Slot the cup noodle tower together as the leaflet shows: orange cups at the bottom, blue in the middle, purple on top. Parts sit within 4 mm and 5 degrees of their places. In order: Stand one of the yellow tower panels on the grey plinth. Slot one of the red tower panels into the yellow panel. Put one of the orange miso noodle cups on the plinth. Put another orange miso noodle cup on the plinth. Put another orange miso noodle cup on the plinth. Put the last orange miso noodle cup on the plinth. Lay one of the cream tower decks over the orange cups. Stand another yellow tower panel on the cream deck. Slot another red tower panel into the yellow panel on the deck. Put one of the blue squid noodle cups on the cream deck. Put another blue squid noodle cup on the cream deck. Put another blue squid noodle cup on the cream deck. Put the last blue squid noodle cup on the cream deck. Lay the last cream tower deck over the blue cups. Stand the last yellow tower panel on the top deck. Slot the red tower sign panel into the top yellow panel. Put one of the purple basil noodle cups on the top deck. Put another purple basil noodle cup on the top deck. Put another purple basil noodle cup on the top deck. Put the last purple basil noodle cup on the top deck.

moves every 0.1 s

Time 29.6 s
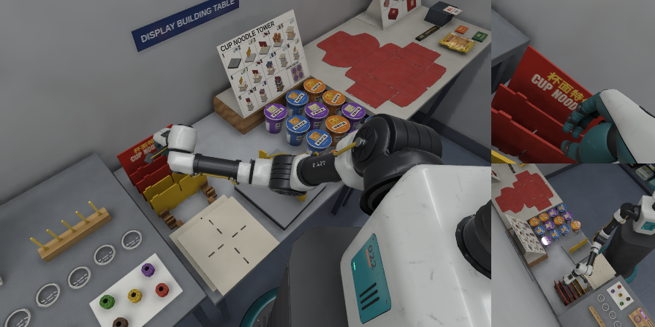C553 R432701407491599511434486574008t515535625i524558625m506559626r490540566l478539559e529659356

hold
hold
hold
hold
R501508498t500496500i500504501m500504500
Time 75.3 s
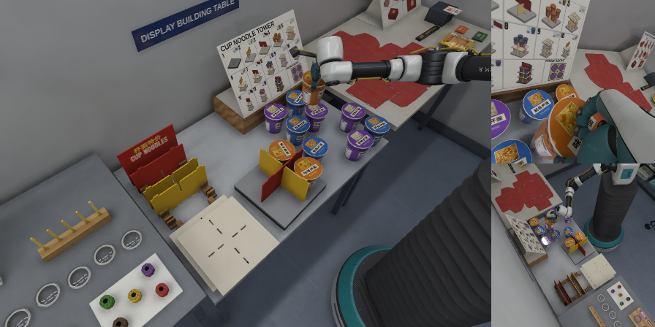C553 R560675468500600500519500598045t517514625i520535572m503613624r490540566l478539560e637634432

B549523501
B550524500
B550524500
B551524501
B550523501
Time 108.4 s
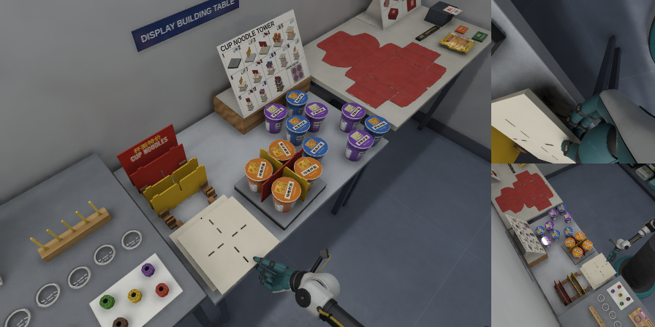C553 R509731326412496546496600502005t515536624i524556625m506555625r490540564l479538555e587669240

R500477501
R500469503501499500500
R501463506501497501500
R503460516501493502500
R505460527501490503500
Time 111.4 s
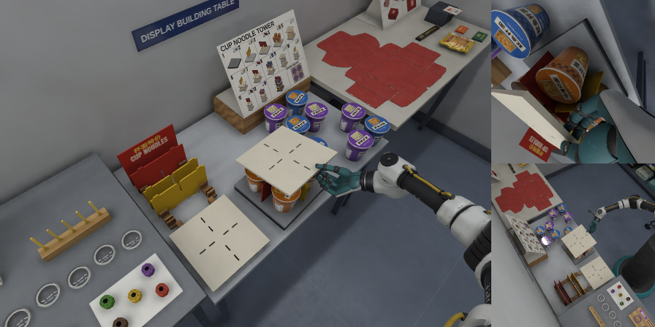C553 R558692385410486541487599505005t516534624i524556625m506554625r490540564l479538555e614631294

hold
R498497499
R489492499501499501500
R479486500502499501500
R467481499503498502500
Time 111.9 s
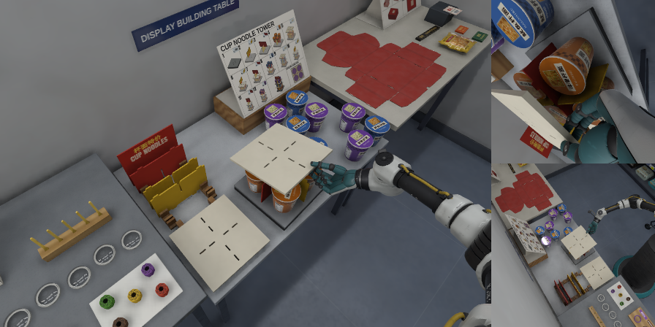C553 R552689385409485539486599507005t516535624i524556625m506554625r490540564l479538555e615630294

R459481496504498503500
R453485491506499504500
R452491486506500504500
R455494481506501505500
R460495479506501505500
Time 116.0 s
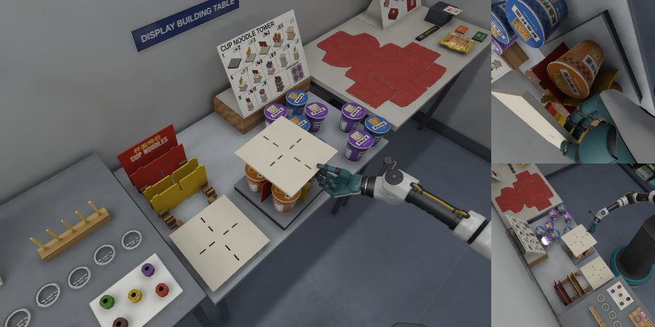C553 R558693385411470535475595520005t516535624i524556625m506554625r490540564l479538555e640650295

R499526499
R499522499
R499516499
R499508499
hold
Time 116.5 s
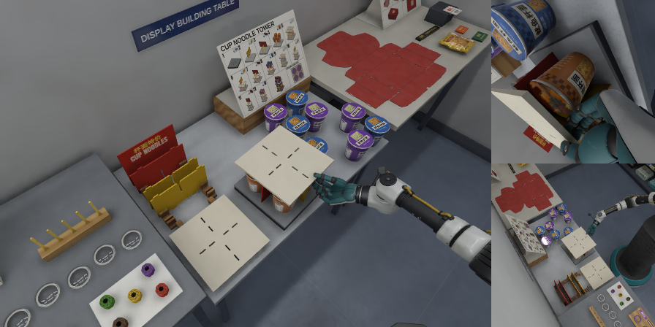C553 R558704385411469535475595521005t516535624i524556625m506554625r490540564l479538555e632655295

R499498499
hold
hold
hold
R500498500
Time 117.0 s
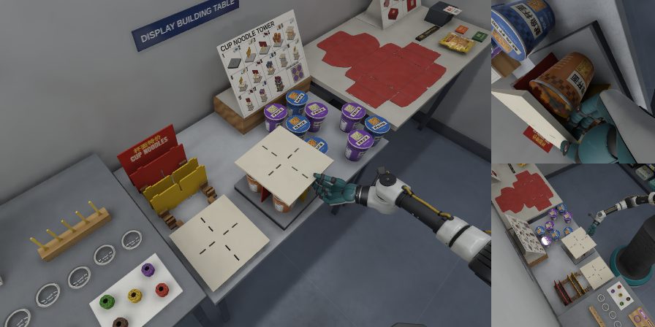C553 R558704385411469535476595521005t516535624i524556625m506554625r490540564l479538555e632655295

hold
hold
hold
hold
R500500499
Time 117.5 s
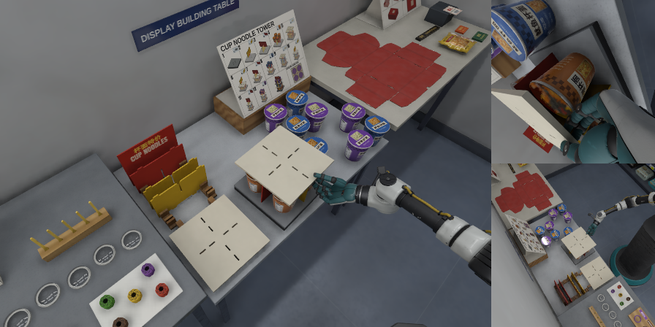C553 R558704385411469535476595521005t516535624i524556625m506554625r490540564l479538555e632655296

R500501499
R499500499500501501500
R498500499
R499502499
R499502499
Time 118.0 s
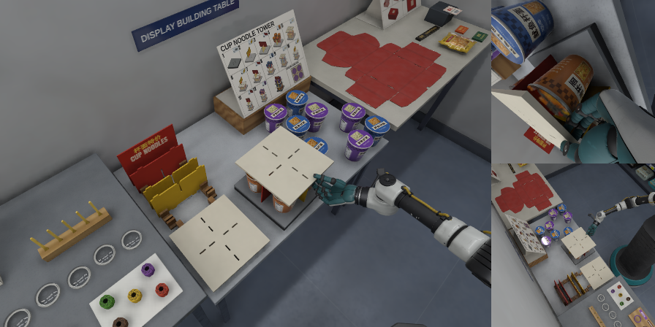C553 R558706385412469536475595521005t516535624i524556625m506554625r490540564l479538555e631655296

R499503499
R499502499
R498502499
R498502498
hold
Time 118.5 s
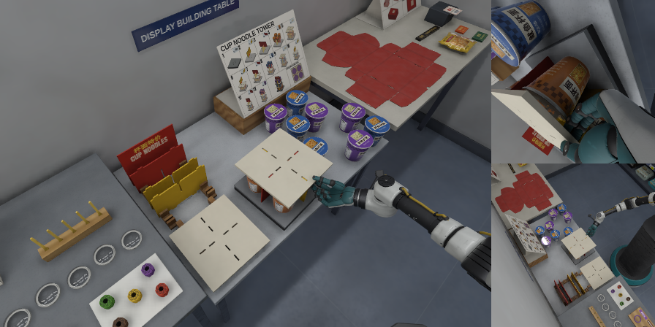C553 R558708385412469535475594521005t516535624i524556625m506554625r490540564l479538555e629656296

hold
R499498499
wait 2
R500497499t500506498i500498499m500498499
R500496498t499500500i500499500m500499500
R500496498t500498500i500502500m500502500
R502496497t500496500i500504500m500505500
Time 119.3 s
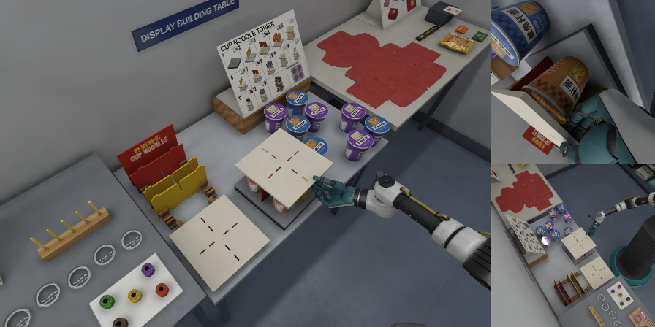C553 R558707385412469536475595521008t516532625i524557625m506555625r490540564l479538555e630656296

R508497491t500491499i501511500m500514500r500500501l500500501
R515497484500499499500i500512500m500514500l500500503
R520497479500497498500t500494500i500510500m500509500r500500502
R522496478500494496500i499504500l500501503
R518496484500489493500i499500501l500500501
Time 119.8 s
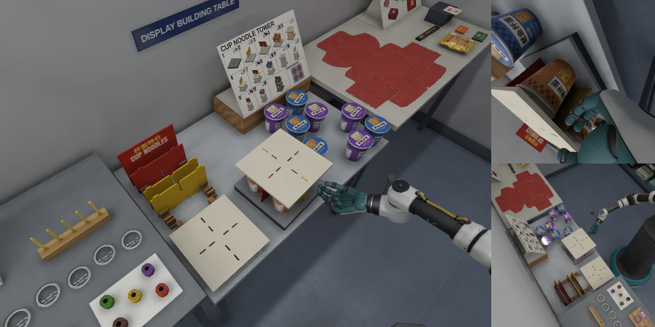C553 R565707378410471533477595520032t515523624i524571625m506570625r490540566l479538558e641651292

R512496492500485491500l500501501
R507496498501484490500t500501500
R504495499501484489500
R503494500502484488500l500500501
R501492501503485488500
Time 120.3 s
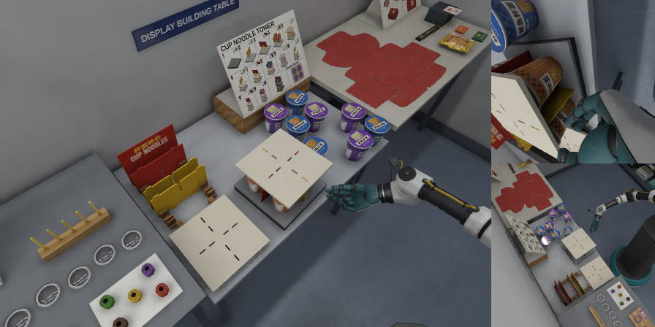C553 R570706373401488507489598516031t516524624i523570626m506570625r490540566l479539559e644646298

R500491502503485489500
R498489503503485489500
R497489505504485489500
R495489505505485489500
R494489505506486489500
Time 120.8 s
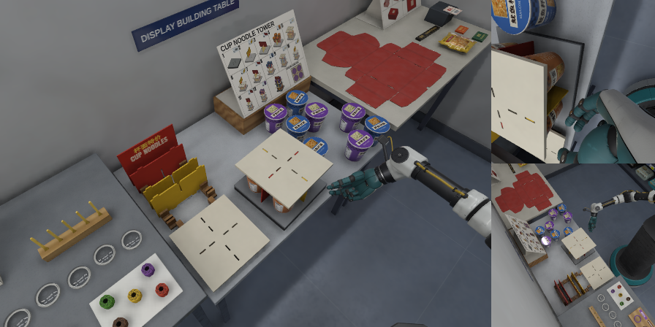C553 R570702375404512476506597523031t516524624i523570626m506570625r490540566l479539560e638644305

R493489505506485489500
R492489504506485490500
R492490503507486490500
R491491503508485490500
R491491504508485491500
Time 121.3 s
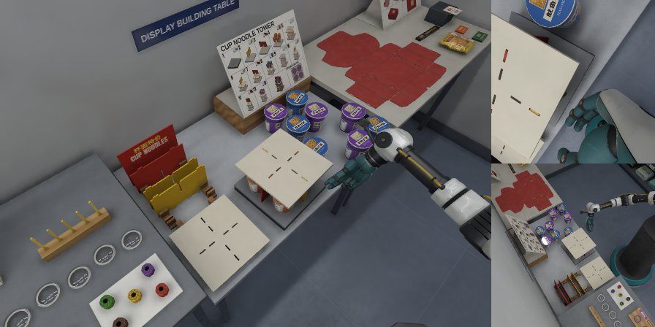C553 R567698376416532456516592537031t516524624i523570626m506570625r490540566l479539560e627646310

R489491503508485491500
R488492502508485491500
R488492502509485491500
R488492502509485492500
R487494501509486493500
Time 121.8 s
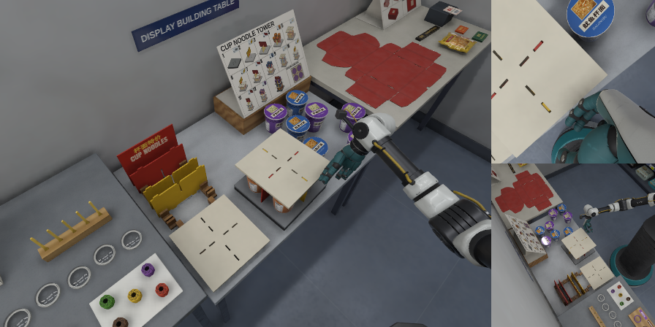C553 R562695378440554441517581557031t516524624i523570626m506570625r490540566l479539560e613648314

R486495501510486493500
R485495501510485493500
R483495501510485493500
R482496501511486494500
R482497501512486495500
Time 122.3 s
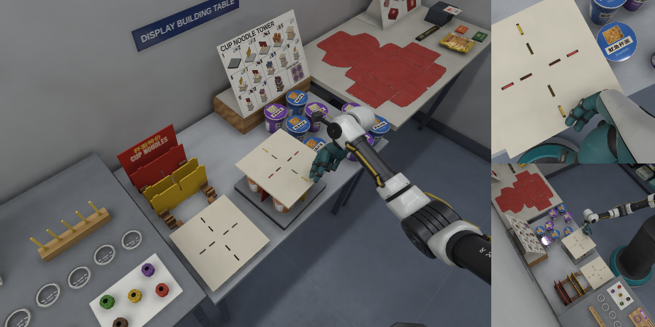C553 R555694379463570439509568573031t516524624i523570626m506570625r490540566l479539560e599649314

R481497501512485495500
R479497501512486495500
R478498501512486496500
R478499501512486497500
R477500501513486497500
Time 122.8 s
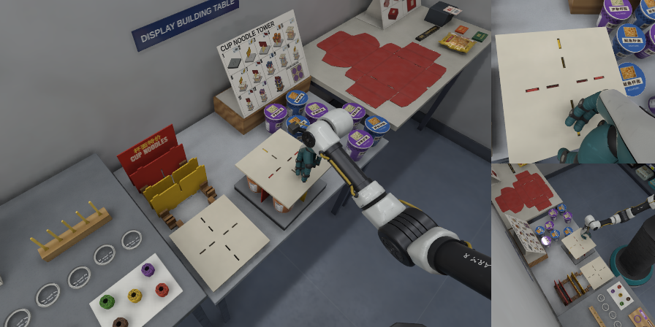C553 R545694381485585449492550586031t516524624i523570626m506570625r490540566l479539560e586651310

R475500501513486498500
R473501502513487499500
R473501502514487499500
R473502501514487500500
R472502501514487501500
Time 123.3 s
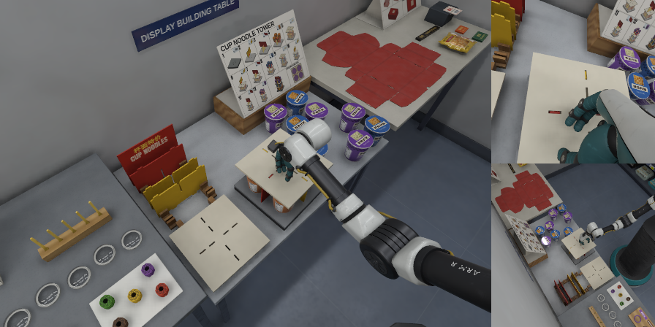C553 R530696384499596472468526591031t516524624i523570626m506570625r490540566l479539560e576653304

R472502501514487502500
R472501500513487503500
R472500498513487503500
R473498497514487504500
R474497496513487505500
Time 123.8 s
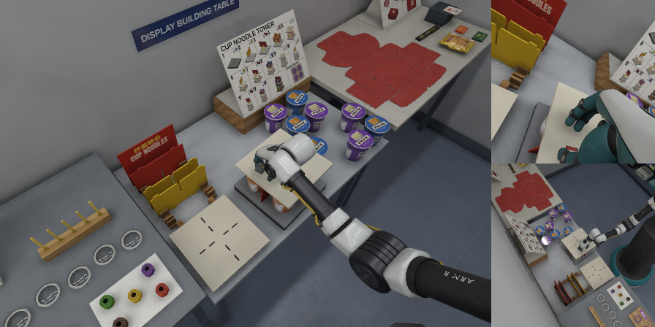C553 R515698385498600497445501584031t516524624i523570626m506570625r490540566l479539560e570655298

R476496496512488505500
R481496496509491504500
R487497496506494503500
R494497497
hold
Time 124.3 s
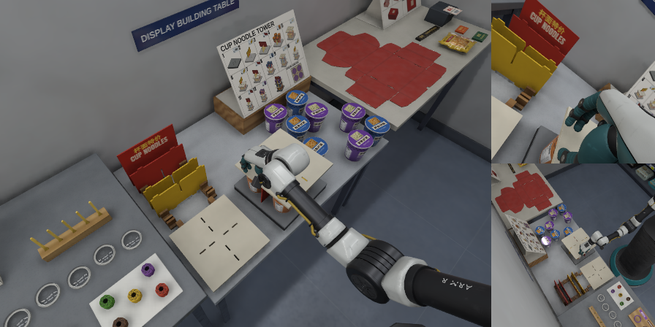C553 R506697384492599511434486574031t516524624i523570626m506570625r490540566l479539560e568657295

R500498499
hold
hold
B505505500
B512514500
B521523500
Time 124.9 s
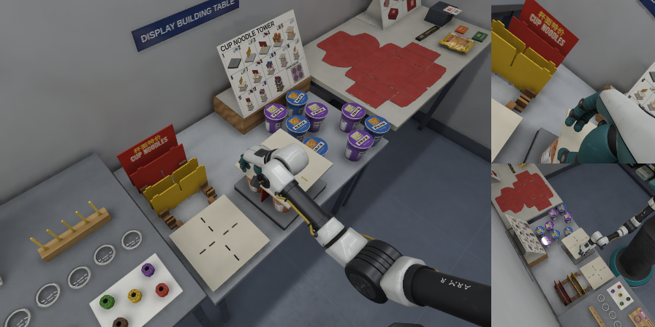C553 R504696384491599511434486574031t516524624i523570626m506570625r490540566l479539560e564657295

B529531501
R494501499500500500500 B535538501
B539543500
R500499500 B541545500
B542545501
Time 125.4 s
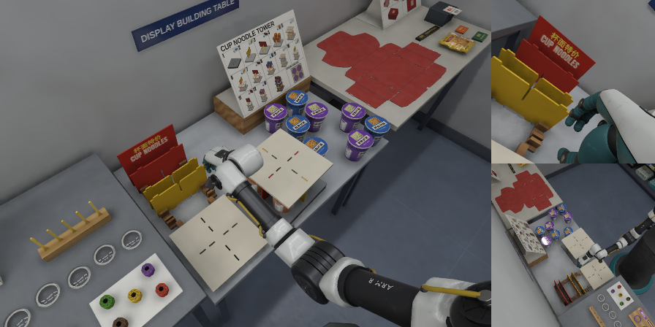C553 R473697384491599511434486574031t516524624i523570626m506570625r490540566l479539560e536657294

B542545501
B538541500
B533536500
B526529501
B518519501
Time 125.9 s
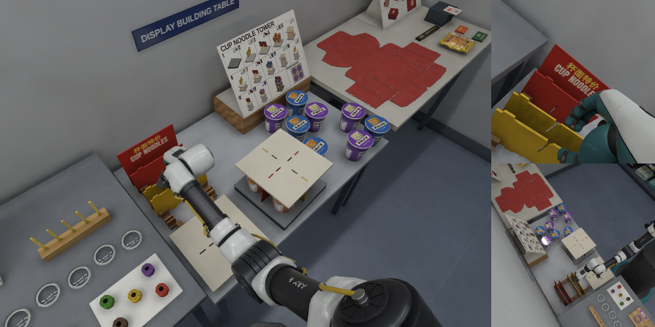C553 R443697384491599511434486574031t516524624i523570626m506570625r490540566l479539560e508657295

B510510500
hold
hold
hold
hold
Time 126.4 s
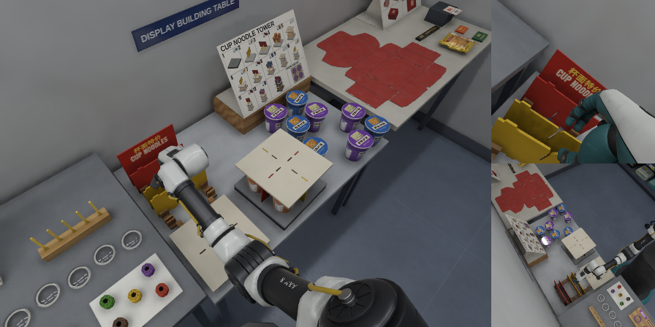C553 R441697384491599511434486574031t516524624i523570626m506570625r490540566l479539560e504657295

hold
hold
hold
hold
hold
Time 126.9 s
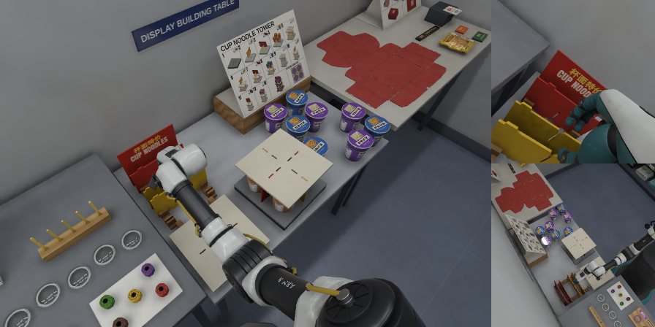C553 R440697384491599511434486573031t516524624i523570626m506570625r490540566l479539560e504657295

R499511497t499505500i500494499m501496500
R497524496
R496532495t500504500i500495500m500496500
R496532495t500504500m500496500
R498527496t500504499i500499500m500499500
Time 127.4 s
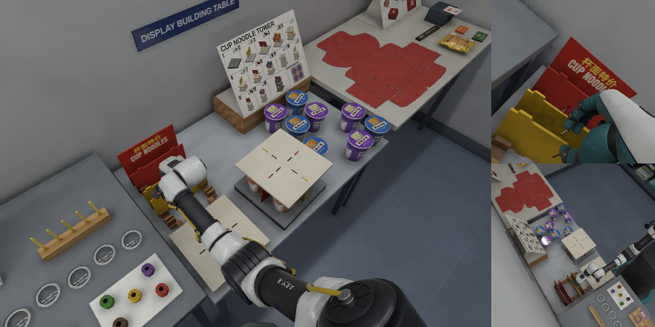C553 R439710383491599510434486574020t515529624i523563625m506565625r490540566l479539560e503657294

R499519498t501512496i499495498m500495498r500500498l500500498
R500508499t500502500i500498500m500499500r499500500l501500500
R500501499t501506498i500496499m500496499r500500498l500500498
Rt501510497i500494498m500495498r500500497l501500497
Rt500495502i501503501m500501501r500500501l500500501
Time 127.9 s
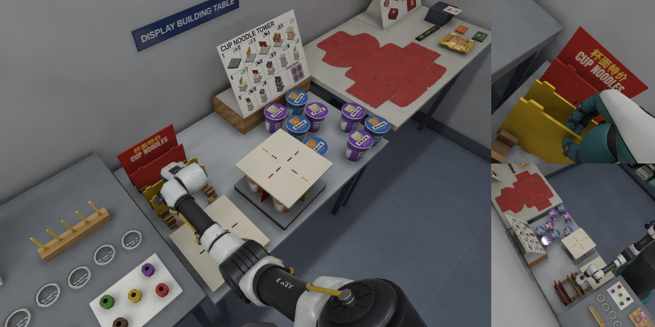C553 R439715383491599511434486573003t516540621i523558624m506559623r490540564l479539557e502656295

Rt499491503l500500502
Rm500499502
R500499499i500501500
Rm500495500
Rm500495500
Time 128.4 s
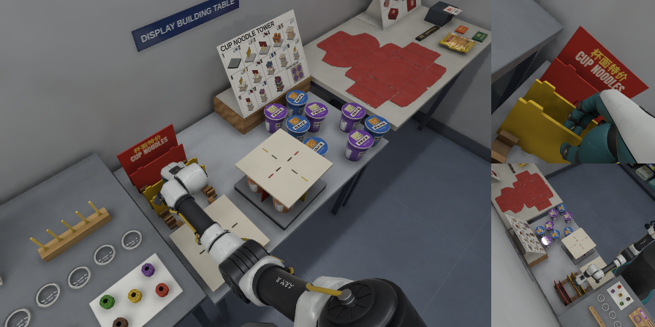C553 R439716383491599511434486574014t515531624i524562625m506558625r490540566l479539559e502656295

R500497498m500495500
Rm500495500
R500497498t500503499i500499499m500499499
R500488498t501510498i499495499m500497498r500500498l500500499
R500476498t500504500i500496500m500498500r500500501l501500500
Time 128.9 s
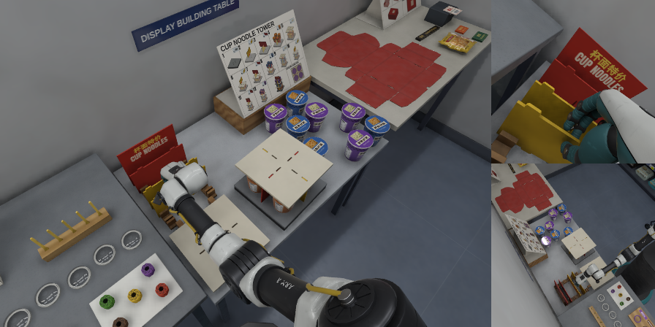C553 R439715383491599511434486574009t515533624i524562625m506553625r490540566l479539559e502657294

R502466500500502500500t500500501i500498501m500500501r500500501l500500501
R505459502500504500500t499496501i500497501m500501500
R512455508500510500500t500497500i500496500
R520454515500515499500i500494500
R525456519501518499500i500495500
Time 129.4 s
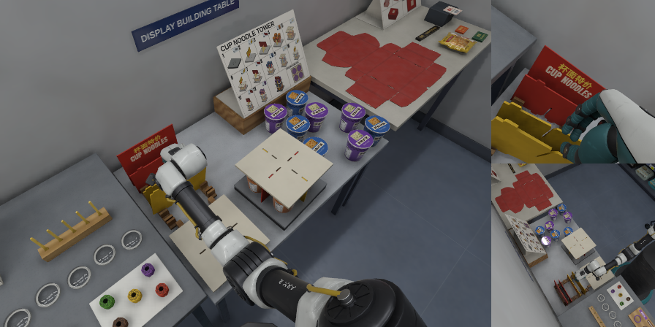C553 R443695385492599512442486580007t515533624i524555625m507554625r490540566l478539560e504657295

R528458520501519499500t500504500i500499500m500499500
R531463518501519499500t501511497i499497498m499496498r500500498l501500498
R533468516501519499500t500505500i500498500m500497500r500500499l501500500
R536476512500519499500t500503501
R538481510500519500500r500500501
